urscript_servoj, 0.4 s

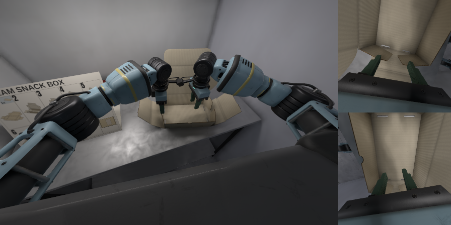R joints 91 39 -69 96 74 -98 -42, 522 -216 114, 1 0 -100, 100 8 1, 41. L joints 99 -4 -79 59 71 -92 -37, 553 -51 98, 1 0 -100, -99 12 -1, 73. Torso joints 440. Base. Head -11 53. Camera 167 -14 544, 59 -12 -80, -19 -98 0
servoj([1.5939, 0.6872, -1.2046, 1.6798, 1.2933, -1.7128, -0.7368]) # right
rq_move(159) # right
servoj([1.7233, -0.0613, -1.3790, 1.0276, 1.2446, -1.6100, -0.6377]) # left
rq_move(86) # left
set_torso([0.440])
set_base([0.000, 0.000, 0.0000])
set_head([-0.1924, 0.9227])

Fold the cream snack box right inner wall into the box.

servoj([1.5970, 0.8679, -1.0506, 1.7165, 1.4303, -1.8038, -0.2438]) # right
rq_move(217) # right
servoj([1.7060, -0.0850, -1.3886, 0.9867, 1.2389, -1.5934, -0.6628]) # left
rq_move(160) # left
set_base([0.000, 0.000, -0.0002])
